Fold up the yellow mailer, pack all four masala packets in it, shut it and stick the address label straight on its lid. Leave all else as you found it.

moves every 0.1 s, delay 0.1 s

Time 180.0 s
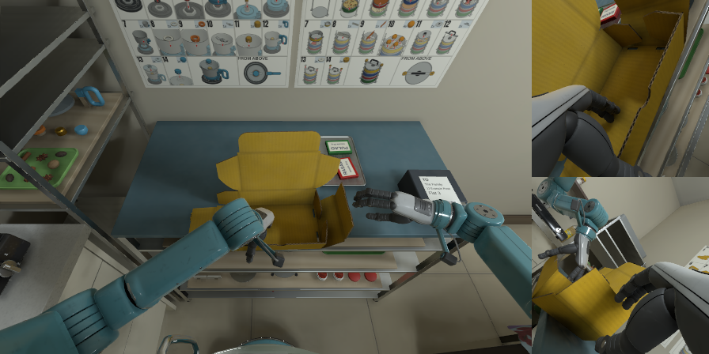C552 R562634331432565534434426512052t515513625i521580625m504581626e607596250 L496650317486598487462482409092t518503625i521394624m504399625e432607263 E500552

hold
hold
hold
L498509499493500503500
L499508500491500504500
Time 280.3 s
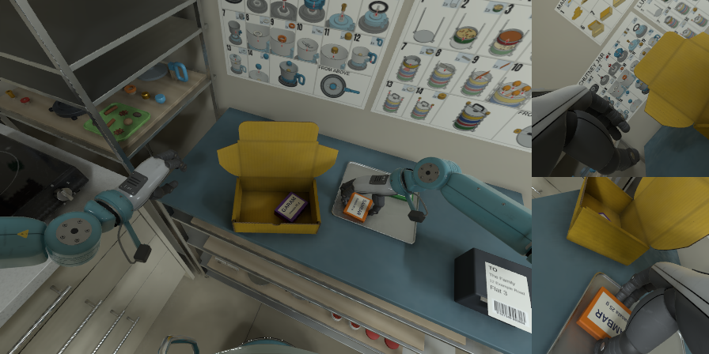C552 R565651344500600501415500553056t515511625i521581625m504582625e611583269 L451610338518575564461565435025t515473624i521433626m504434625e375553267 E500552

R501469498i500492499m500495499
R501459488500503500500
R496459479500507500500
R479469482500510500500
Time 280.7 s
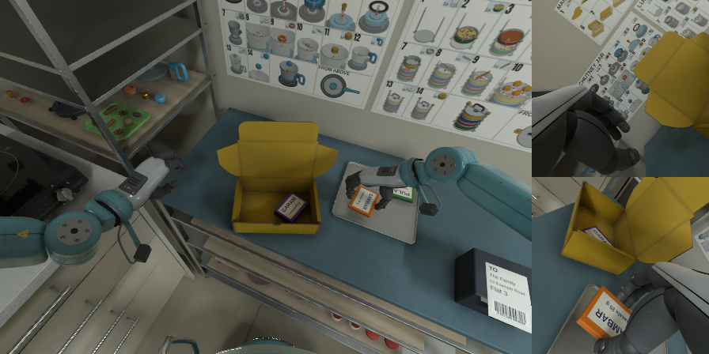C552 R565638340501600501417500555055t516511624i521581625m504581625e616579267 L451610338518575564461565435025t515473624i521433626m504434625e375553267 E500552

R459479491499512500500
R448487497499511501500
R447492501500508501500
R447497503500505501500
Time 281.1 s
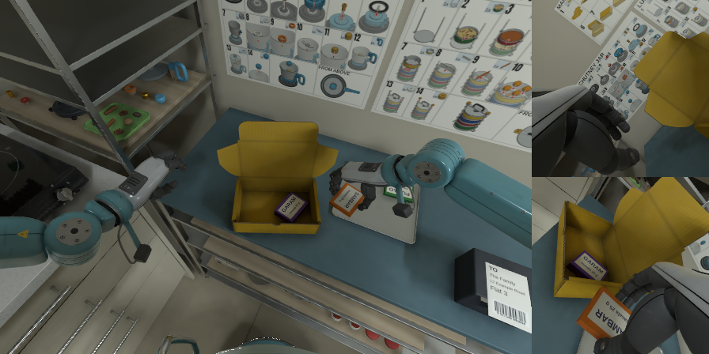C552 R548630337501600500426500568055t516511624i521581625m504581625e616579267 L451610337517575564461565435025t515473624i521433626m504434625e375553267 E500552

R447500505500504500500e466516523
R447502506500503500500
R446503505500502500500
R446504505500502500500
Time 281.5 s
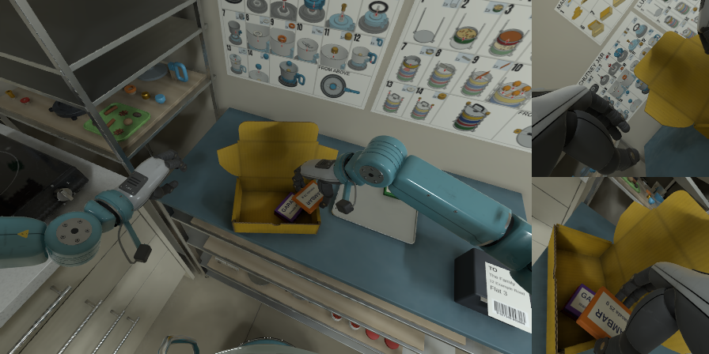C552 R526630339500600500430501571055t516511624i521581625m504581625e602586276 L451610338517575564461565435025t515473624i521433626m504434625e375553267 E500552

R447503505501503500500
R447503505501503500500
R450502505
R468501503500501500500
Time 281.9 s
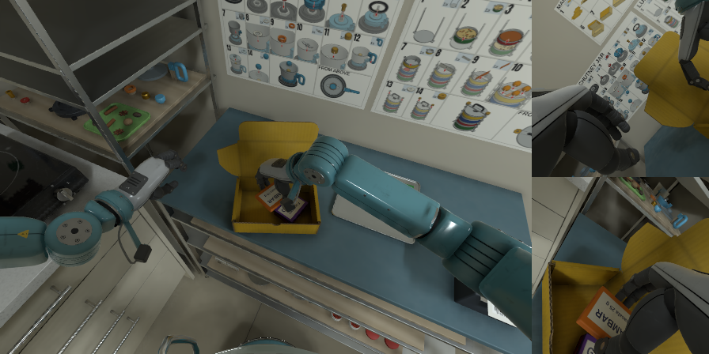C552 R503631341501600500433501574055t516511624i521581625m504581625e582591283 L451610338517575564461565435025t515473624i521433626m504434625e375553267 E500552

hold
hold
R501500500
R500503500501500501500
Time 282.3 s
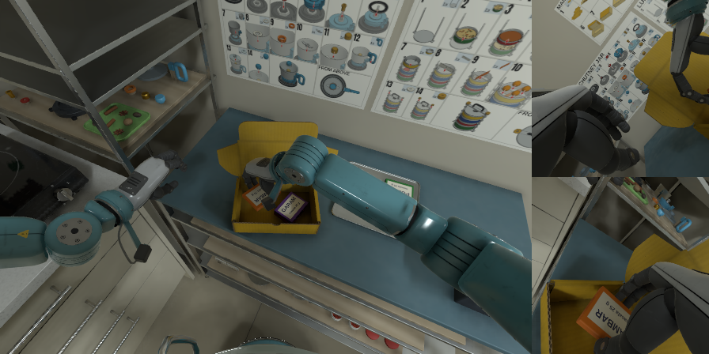C552 R497631341501600500433501575055t516511624i521581625m504581625e575591286 L451610338517575564461565435025t515473624i521433626m504434625e375553267 E500552

R500516501502500502500
R500529501503501503500
R500533501504501503500
R500530500503500503500
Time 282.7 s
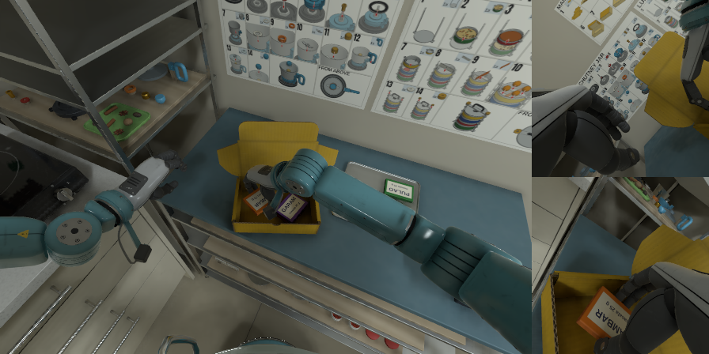C552 R497640342498600503434496575055t516511624i521581625m504581625e575594283 L451610338518575564461565435025t515473624i521433626m504434625e375553267 E500552

R500523500
R500516501501500500500
R501513501
R500511501
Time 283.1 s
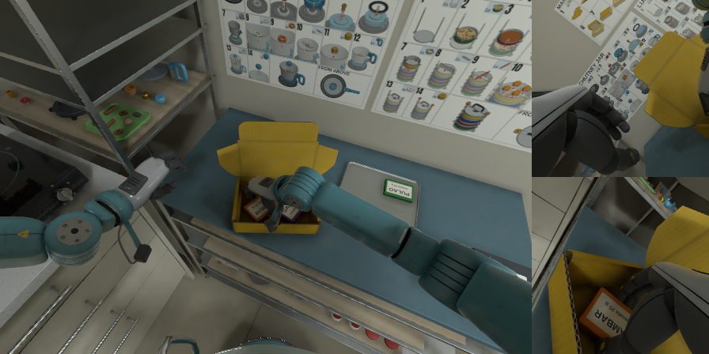C552 R497649342496600505434493575055t516511624i521581625m504581625e574597279 L451610338518575564461565435025t515473624i521433626m504434625e375553267 E500552

R500507500
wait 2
Rt500506500i500497500m500498500
Rt500499500i500499500m500499500
Ri500501500m500501500
Rt500498500i500502500m500502500
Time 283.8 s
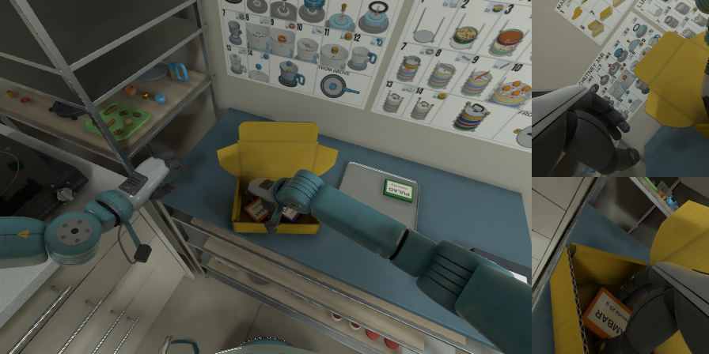C552 R497651342496600505434493575057t515510624i521581625m504582625e573598279 L451610338518575564461565435025t515473624i521433626m504434625e375553267 E500552

Rt500498500i500502500m500503500
Rt500496500i500503500m500503500
Rt500494500i500506500m500504500
Ri500504500
Rt500494500
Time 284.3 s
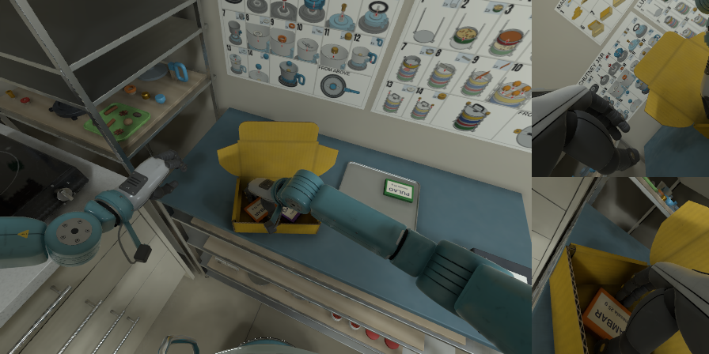C552 R497651343496600505434493575062t515509624i522585625m504585625e573598279 L451610338518575564461565435025t515473624i521433626m504434625e375553267 E500552

Rt500494500
R501494499
R501479499
R501461499t500501500e511491509
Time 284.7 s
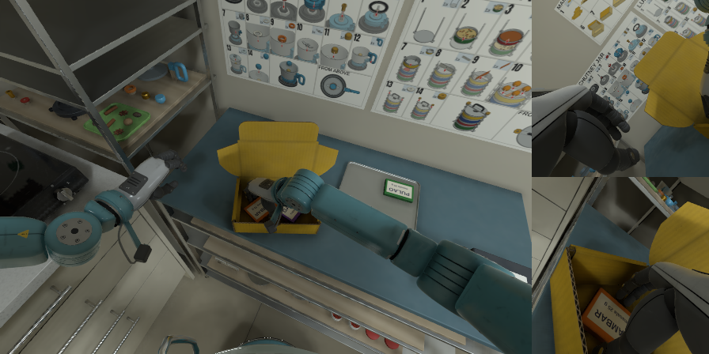C552 R497649342496600505434494575070t515502624i522588625m504587625e574597279 L451610338518575564461565435025t515473624i521433626m504434625e375553267 E500552

R502451497t500503500e512487512
R514458495500502500500t500504500
R534477494499506500500
R549492494499509500500
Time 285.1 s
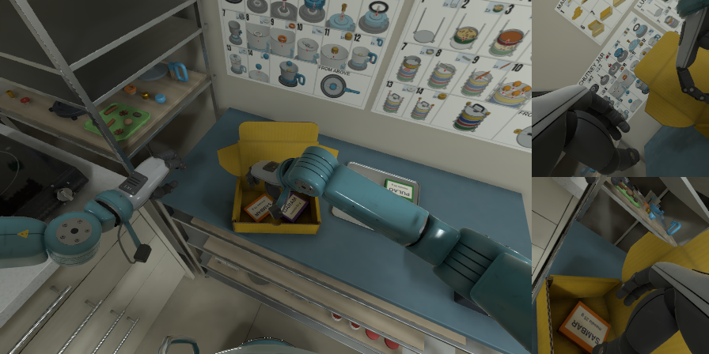C552 R501631341496600506436493576068t515505624i522588625m504587625e579593282 L451610338518575564461565435025t515473624i521433626m504434625e375553267 E500552

R554497494499510500500
R554497494499510500500
R554496494499510500500
R554495494499510499500
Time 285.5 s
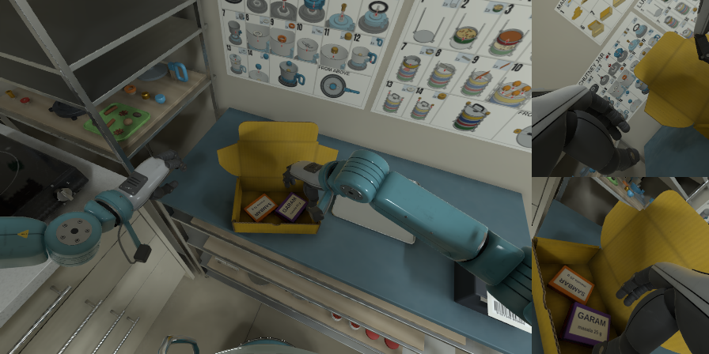C552 R524629338496600505448494585067t515506624i522588625m504587625e596592274 L451610338518575564461565435025t515473624i521433626m504434625e375553267 E500552

R554495494499509499500
R552497496499511500500
R551499500498513500500
R549500505498515500500e522484486
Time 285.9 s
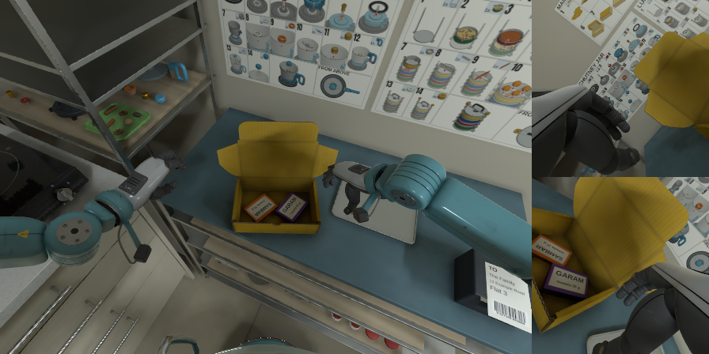C552 R547628336497600505462495592067t515506624i522588625m504587625e611587264 L451610338518575564461565435025t515473624i521433626m504434625e375553267 E500552

R548502511499517499500
R547504513499518499500
R546504514499519499500
R546503514499519499500
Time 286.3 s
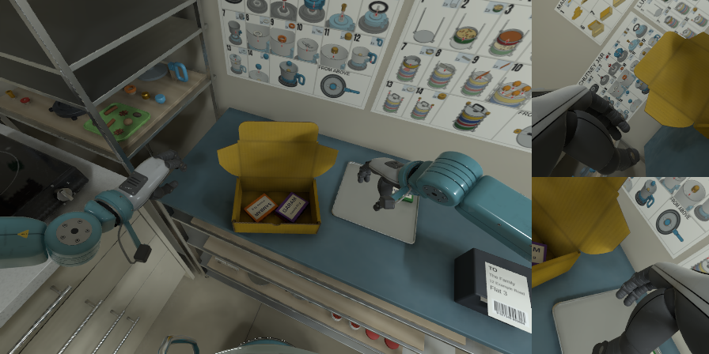C552 R567629341499600503486497599067t515506624i522588625m504587625e618582259 L451610338518575564461565435025t515473624i521433626m504434625e375553267 E500552

R546503514499519499500
R546505515499518500500
R545508519499518500500
R543511523499519499500
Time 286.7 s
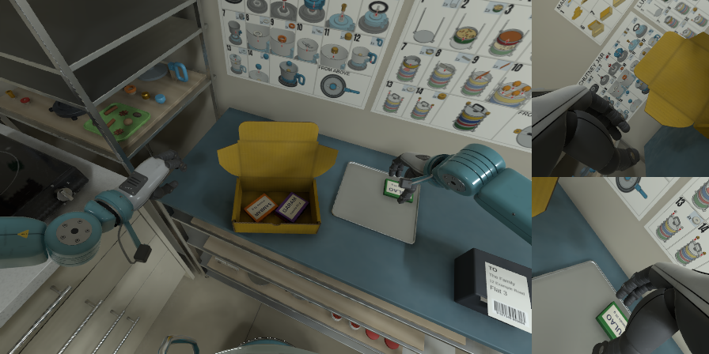C552 R587631347499600501513499599067t515506624i522588625m504587625e620580258 L451610338518575564461565435025t515473624i521433626m504434625e375553267 E500552

R543514526499519499500
R533512522499514499500
R516507511500507500500
hold
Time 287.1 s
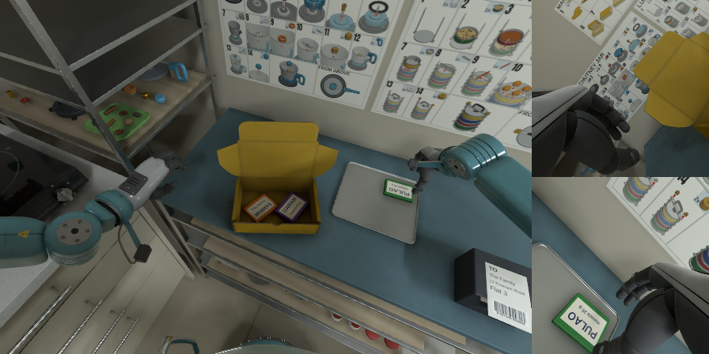C552 R603636357500600499536501593067t515506624i522588625m504587625e616582263 L451610337517575564461565435025t515473624i521433626m504434625e375553267 E500552

R499500500500500499500
hold
hold
R492514503
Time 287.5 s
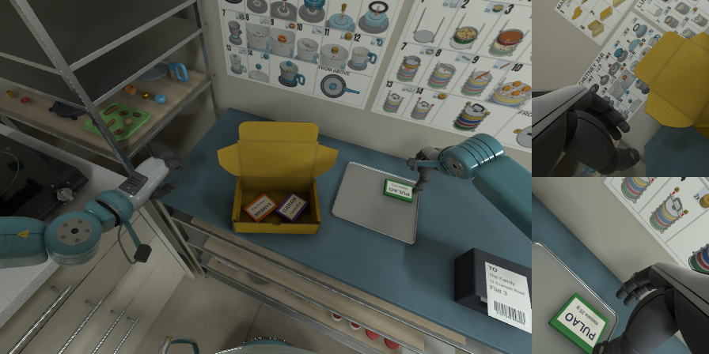C552 R603636357500600499537501593067t515506624i522588625m504587625e615582264 L451610338518575564461565435025t515473624i521433626m504434625e375553267 E500552

R485528505
R487530504
R493524502
R498520500e495504502
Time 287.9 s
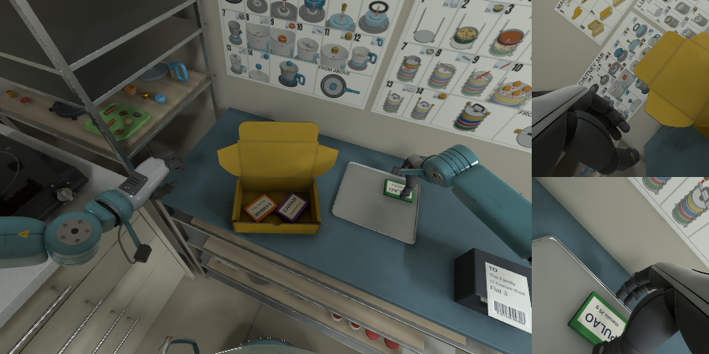C552 R599646358500600499536501593067t515506624i522588625m504587625e610586266 L451610337518575564461565435025t515473624i521433626m504434625e375553267 E500552

R500518500
R501510501
hold
hold
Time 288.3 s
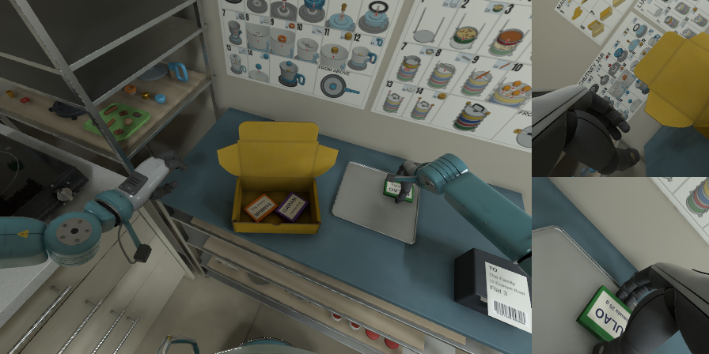C552 R598651359501600500536500593066t515506624i522588625m504587625e608588267 L451610338518575564461565435025t515473624i521433626m504434625e375553267 E500552

Rt500504500i500496500m500497500
Rt500506500i500494500m500495500
hold
Rt500505500i500494500m500495500
Rt500500501i500494500m500500501
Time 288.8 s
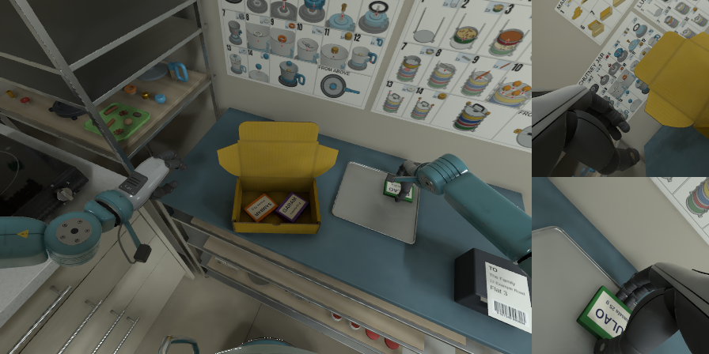C552 R598651359501600500536500593058t515510624i522583625m504583625e608588266 L451610338518575564461565435025t515473624i521433626m504434625e375553267 E500552

Ri500499500
Rt500505500i499498500m500499500
Rt501510499i499497500m500498500
Rt501513499i499494500m500497500
Rt501511499i500493500
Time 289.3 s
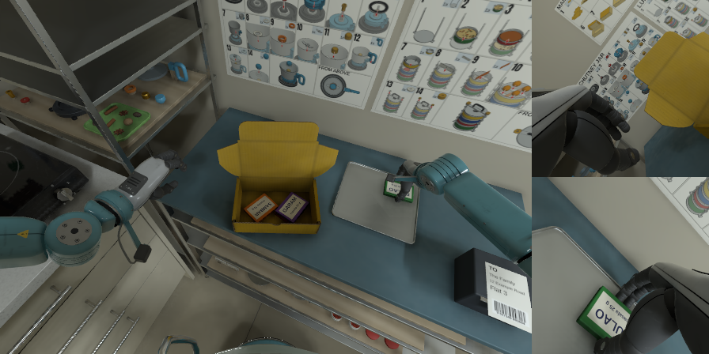C552 R598651359501600500536500593056t515511625i521582625m504583625e608588267 L451610338518575564461565435025t515473624i521433626m504434625e375553267 E500552

Rt500511499i500492499m500495499
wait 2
R501485499
R500469497500499500500
R487462489501493500500
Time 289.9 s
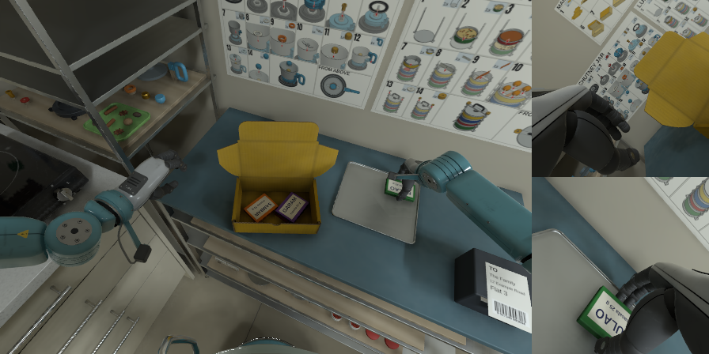C552 R598647358500600500536500593055t515511624i521581625m504582625e609587266 L451610337518575564461565435025t515473624i521433626m504434625e375553267 E500552

R471467479500487500500
R462472475499483500500
R460477476499482500500
R459485480499482500500
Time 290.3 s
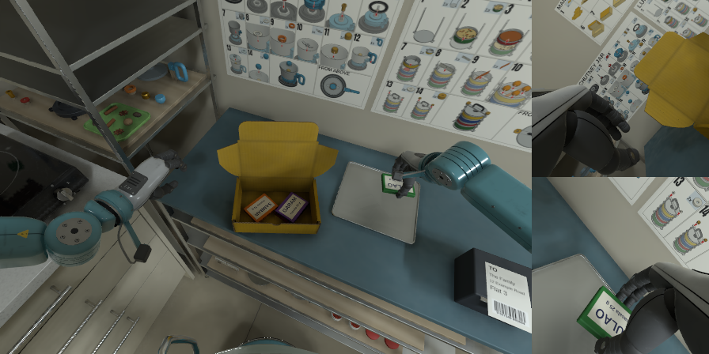C552 R586633350501600500518499598055t515511624i521581625m504582625e616583261 L451610338518575564461565435025t515473624i521433626m504434625e375553267 E500552

R457493483499481501500
R456497485499480501500
R457498485500480500500
R457497486500480500500
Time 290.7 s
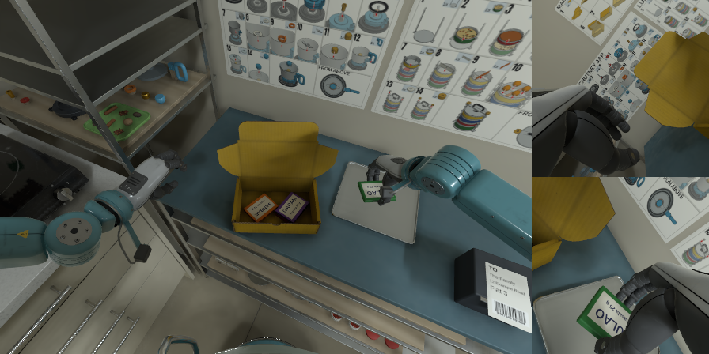C552 R568630343501600500490500599055t515511624i521581625m504582625e616583260 L451610338517575564461565435025t515473624i521433626m504434625e375553267 E500552

R457497486500481501500e494502509
R455498490500482501500
R452500494499484500500
R449501500499487500500
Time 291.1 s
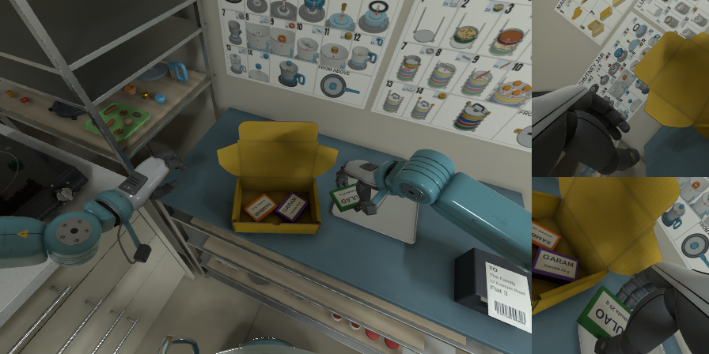C552 R549629338501600500463500593055t515511624i521581625m504582625e613584264 L451610337517575564461565435025t515473624i521433626m504434625e375553267 E500552

R446501504500489501500
R445502507500490500500
R444502507500490500500
R444502507500490500500
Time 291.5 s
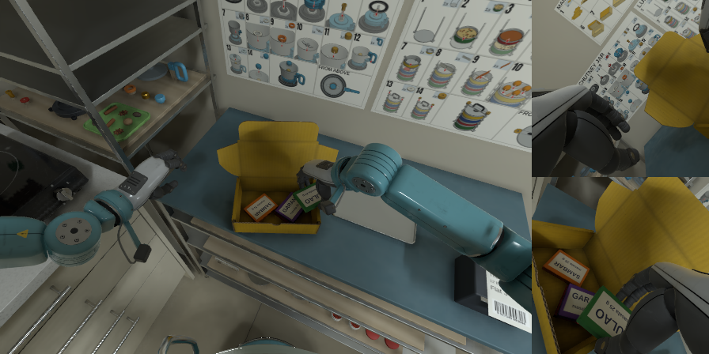C552 R526630339501600500448501586055t515511624i521581625m504582625e599590274 L451610337517575564461565435025t515473624i521433626m504434625e375553267 E500552

R445502507500490501500
R445502506501490501500
R449503505501491500500
R468502503500494500500
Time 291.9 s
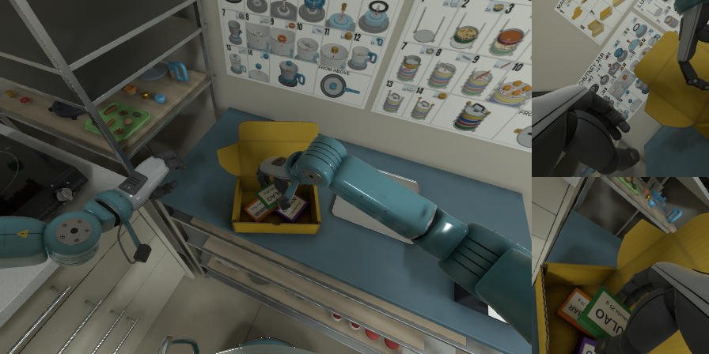C552 R503631342501600500436500577055t515511624i521581625m504582625e581592283 L451610337517575564461565435025t515473624i521433626m504434625e375553267 E500552

R488500501
hold
hold
R501518500503500503500
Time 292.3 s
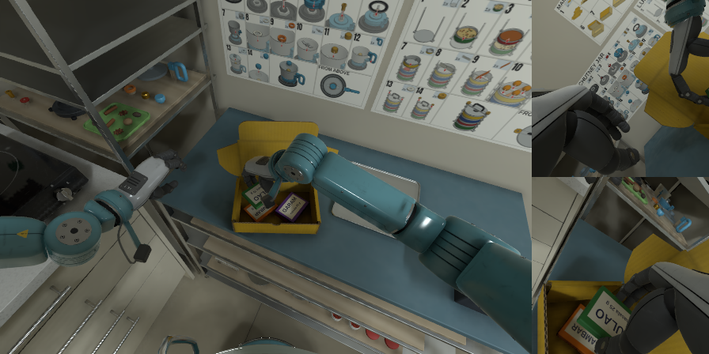C552 R497631342501600500433501575055t515511624i521581625m504582625e574591286 L451610337517575564461565435025t515473624i521433626m504434625e375553267 E500552

R501534500505500504500e506511485
R502534499504500503500
R501523500502500502500
R500517500501500501500
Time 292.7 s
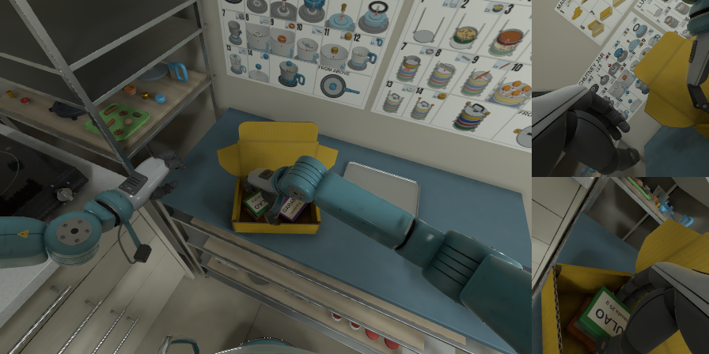C552 R497643343496600505433494574055t515511624i521581625m504582625e575595282 L451610338518575564461565435025t515473624i521433626m504434625e375553267 E500552

R500514500
hold
R500503499
hold
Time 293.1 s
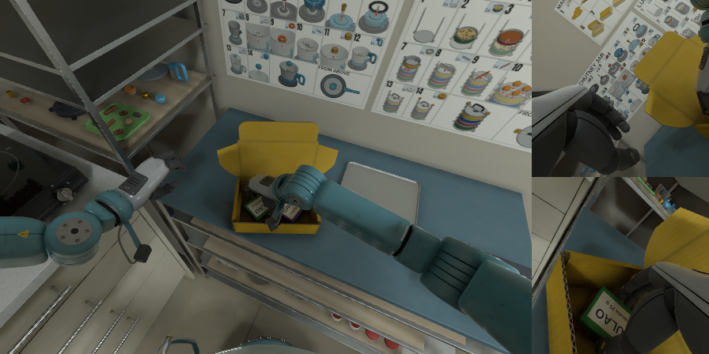C552 R497647343496600505433493574055t515511624i521581625m504582625e575596280 L451610338518575564461565435025t515473624i521433626m504434625e375553267 E500552

hold
R500500500500501500500t500508499i500495500m500497500 Lt500503500i500498499m500497500
R499497500t500503500i500498500m500499500
R500484500t500499500i500501500m500501500
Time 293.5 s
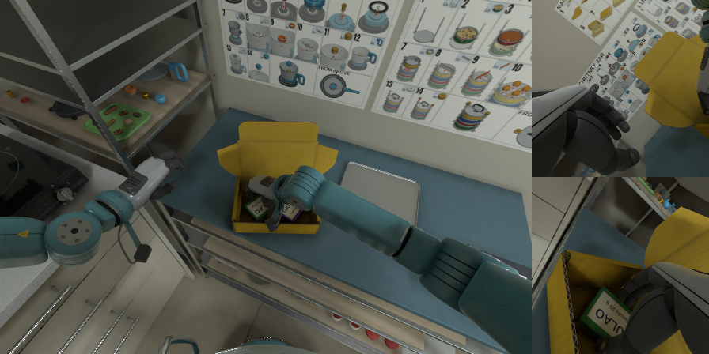C552 R497648342496600505434493575056t515511624i521582625m504582625e575597280 L451610338518575564461565435027t515474624i521433625m504433625e375553267 E500552

R501468499t500499500i500501500m500501500
R504455497t500498500i500502500m500502500
R509450495500501501500t500498500i500503500m500503500
R526464493498505505500t500496500i500504500m500504500
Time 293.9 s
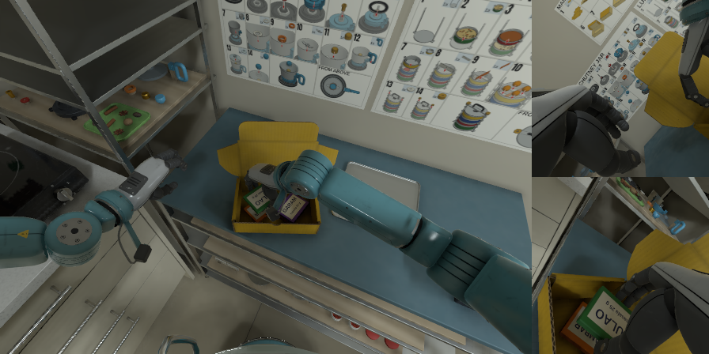C552 R498633341495600506434493575060t515509624i521584625m504584625e577594282 L451610338518575564461565435030t515476624i521431625m504431625e375553267 E500552

R544482492497509509500t500497500m500503500 L500500500499500499500
R553492491497511512500 L501500502496498494500
R554492491497511513500e550494468 L501499505493496489500
R553492491497511513500e549489467 L501499507491495486500
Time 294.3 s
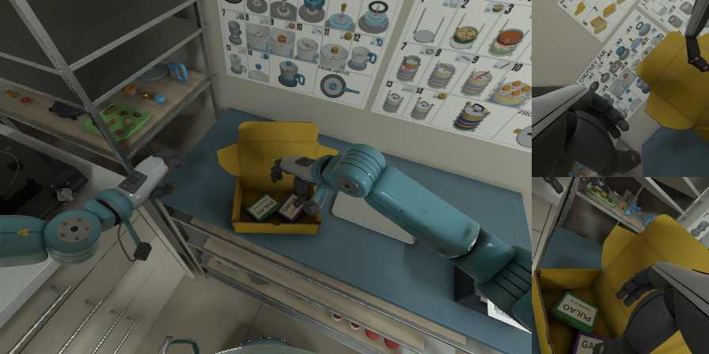C552 R516624338482598504446487583066t515506624i521587625m504587625e592593275 L451610338521576561466564432030t515476624i521431625m504431625e375553267 E500552

R552492492497512512500 L500499507490496485500
R546493493497512512500 L501499507490496485500
R539492496497512513500 L501499506490495485500
R531492499497512513500 L501500506490495485500
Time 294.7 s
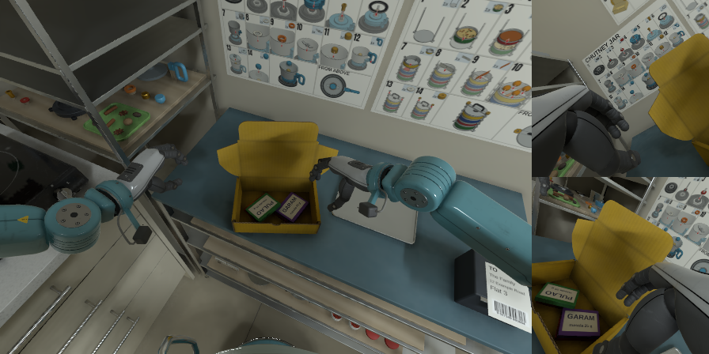C552 R536620335465594505464482592066t515506624i521587625m504587625e611588261 L452610341534578552484559421030t515476624i521431625m504431625e375553267 E500552

R525491502497512513500 L500500506491495485500
R522492503497512514500 L501500506491496485500
R522492503497512514500 L501500506490496485500
R523492502497512513500 L501500507490495485500e501498503
